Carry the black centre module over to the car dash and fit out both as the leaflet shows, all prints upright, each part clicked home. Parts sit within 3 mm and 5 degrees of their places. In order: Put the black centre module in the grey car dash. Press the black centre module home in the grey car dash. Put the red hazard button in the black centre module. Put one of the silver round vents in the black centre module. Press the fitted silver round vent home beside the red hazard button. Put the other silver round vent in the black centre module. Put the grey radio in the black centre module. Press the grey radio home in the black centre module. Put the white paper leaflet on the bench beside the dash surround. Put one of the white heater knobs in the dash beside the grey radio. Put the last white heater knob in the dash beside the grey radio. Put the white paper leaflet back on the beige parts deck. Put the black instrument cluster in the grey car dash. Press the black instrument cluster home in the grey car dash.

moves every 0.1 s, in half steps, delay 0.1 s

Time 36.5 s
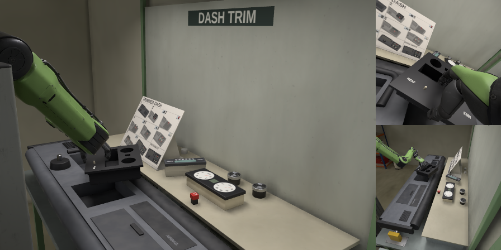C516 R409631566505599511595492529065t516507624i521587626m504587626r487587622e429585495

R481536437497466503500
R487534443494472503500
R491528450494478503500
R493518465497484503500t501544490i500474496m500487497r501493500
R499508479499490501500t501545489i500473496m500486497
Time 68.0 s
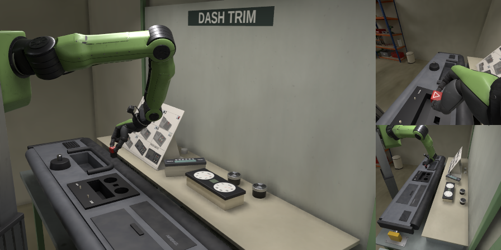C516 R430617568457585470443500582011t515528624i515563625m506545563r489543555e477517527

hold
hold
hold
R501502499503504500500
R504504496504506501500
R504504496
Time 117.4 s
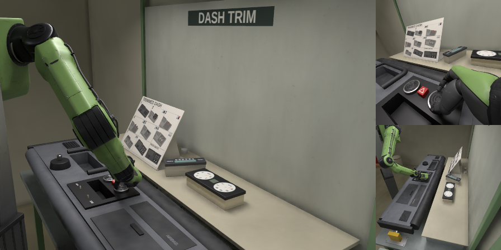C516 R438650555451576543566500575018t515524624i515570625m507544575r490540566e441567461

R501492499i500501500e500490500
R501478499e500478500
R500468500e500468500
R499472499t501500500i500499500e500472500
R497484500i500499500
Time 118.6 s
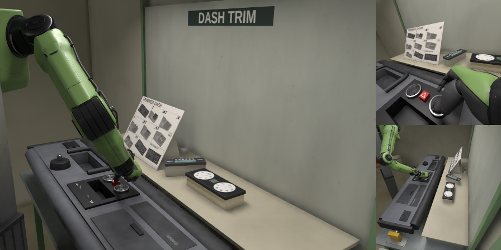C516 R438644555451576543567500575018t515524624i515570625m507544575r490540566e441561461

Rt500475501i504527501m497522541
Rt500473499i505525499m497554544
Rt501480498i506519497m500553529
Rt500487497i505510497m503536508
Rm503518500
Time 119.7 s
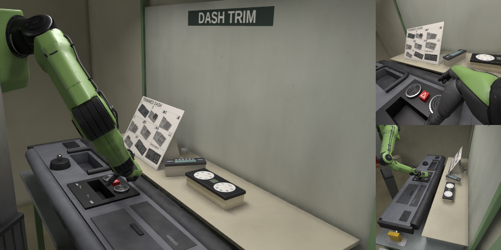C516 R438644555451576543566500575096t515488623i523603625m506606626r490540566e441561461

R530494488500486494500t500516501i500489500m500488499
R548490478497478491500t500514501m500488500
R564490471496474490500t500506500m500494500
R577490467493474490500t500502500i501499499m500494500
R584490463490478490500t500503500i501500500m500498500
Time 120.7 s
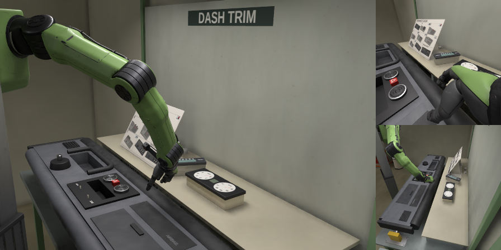C516 R476640537454587516541505591071t515504624i524590625m506590625r490540566e466537476

R576488460487500493500
R560490467490500493500
R543492478492500494500
R523496489
hold
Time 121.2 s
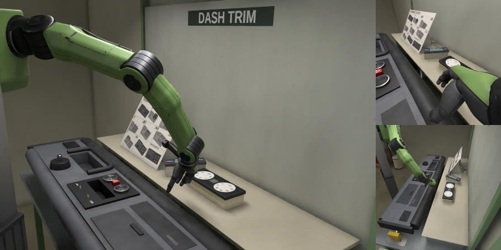C516 R491638529458590508541511591071t515504624i524590625m506590625r490540566e469533480

hold
hold
B499500503
B497500512
B494500526
B491500540
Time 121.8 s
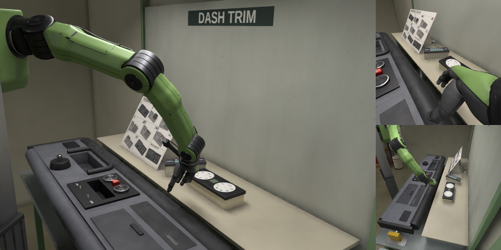C516 R489638533458590507538511592071t515504624i524590625m506590625r490540566e470533483

R499498501 B489499551
B487499561
R499500501 B485499568
R499500501 B483499573
R499500501 B482499576
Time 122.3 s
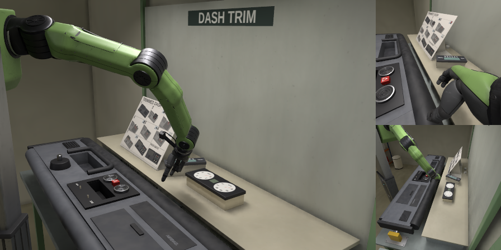C516 R479638557457590497516511598071t515504624i524590625m506590625r490540566e471533504

B483499577
B484499574
B485499568
B486499560
B488499551
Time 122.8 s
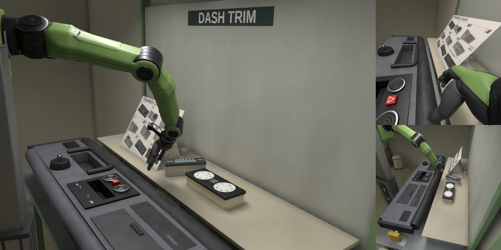C516 R460638581460590486490511599071t515504624i524590625m506590625r490540566e467533527

R501500499 B491499540
R501500499 B494500526
B497500512
R501502499
hold
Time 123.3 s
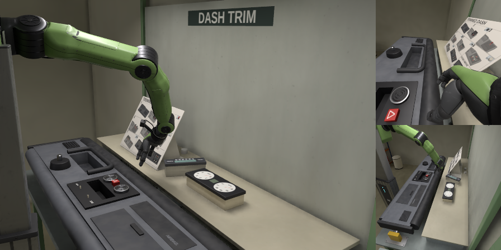C516 R453638587461591482481511598071t515504624i524590625m506590625r490540566e464533534

R501500499
hold
hold
R514492509501498496500
R531486520503494492500
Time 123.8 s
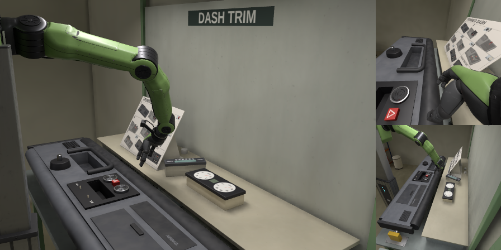C516 R453638587461591483481511598071t515504624i524590625m506590625r490540566e464533534

R548478532504492487500
R560472539504492485500
R567466541505492482500
R570462541507492479500
R570460541509494478500
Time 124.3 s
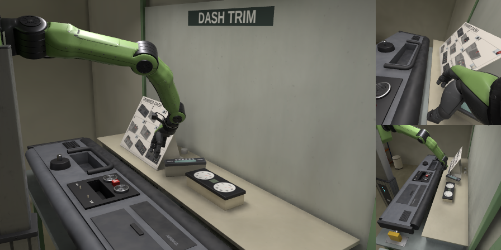C516 R471630597478596485475509596071t515504624i524590625m506590625r490540566e463529542

R567460541507496479500
R569458539506496477500
R570456541507496476500
R567458538509498478500
R560460533509500480500
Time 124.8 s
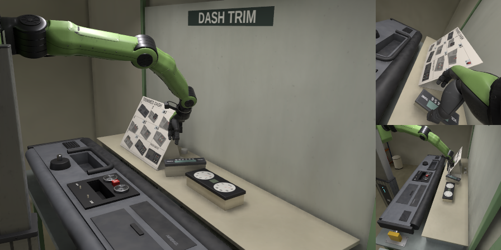C516 R488620607496599491474508596071t515504624i524590625m506590625r490540566e462525547

R548466523506500483500
R534476517504500487500
R518488510
hold
hold
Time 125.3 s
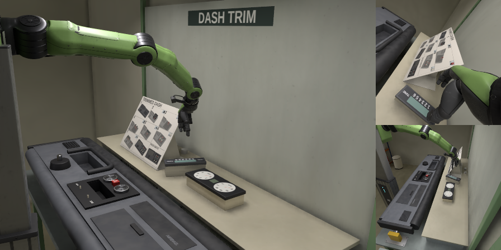C516 R498613612507600495475507596071t515504624i524590625m506590625r490540566e461524550

hold
hold
R499508499
R499524499e501522499
R500540500e501538499
R501552501e500546497
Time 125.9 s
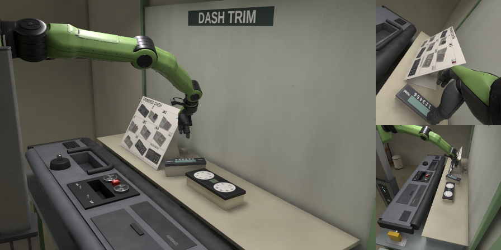C516 R498618612507600495475507596071t515504624i524590625m506590625r490540566e461528550

R501558501e501550496
R501554501e501548496
R501548501e501546499
R501544501e500544500
R501536501e500542503
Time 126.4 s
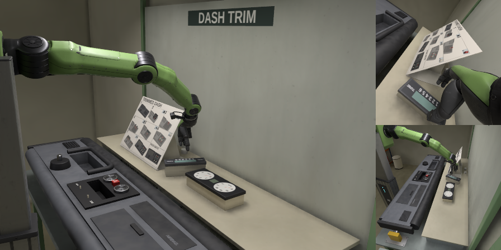C516 R498632612508600495475507597071t515504624i524590625m506590625r490540566e461541550

R503520503e499526504
R501506501
hold
hold
hold
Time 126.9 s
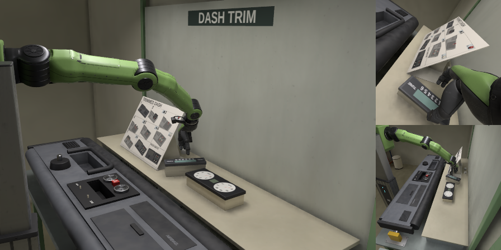C516 R498634612507600495475507596071t515504624i524590625m506590625r490540566e461545550

R499504501501500499500
R497518500504502496500
R496532499507504490500
R496540499509504486500
R496540499510506485500
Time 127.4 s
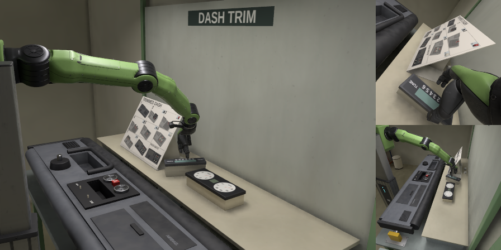C516 R498640612513599499477504597071t515504624i524590625m506590625r490540566e462547547

R497538497509508486500
R497532500509508486500
R497522500506504489500
R499512499503502494500
R499504499503502497500
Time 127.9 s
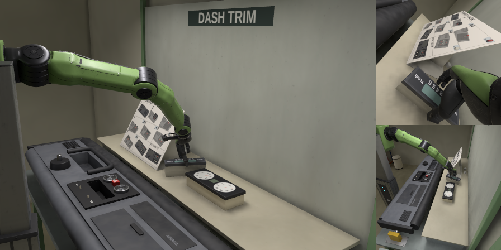C516 R498648612524597504482500598071t515504624i524590625m506590625r490540566e463551543

hold
hold
R500502500
hold
hold
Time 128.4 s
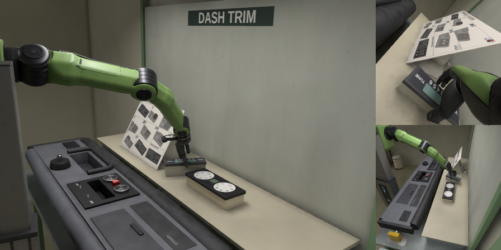C516 R498648612524597505483500598071t515504624i524590625m506590625r490540566e463552543

Rt500505500i500495500m500496500
Rt500513500i500488500m500488500
Ri500488500m500488500
Rt500511500i500488500m500488500
Rt500498500i500499500m500495500
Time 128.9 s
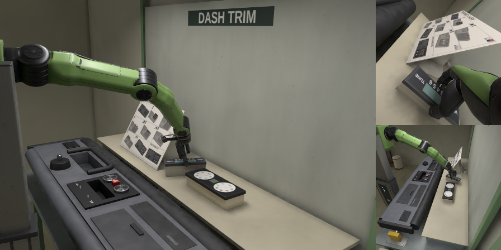C516 R498648612524597505483500598051t515514624i524579626m506580625r490540566e463552543

Rt501510499i499495499m500496499r500500498
Rt501524496i499490499m500492498r500500497
Rt502533492i499486497m500487496r500500497
R499498499r500500497
R500492500497494500500t503532492i499482497m500484496r500500497
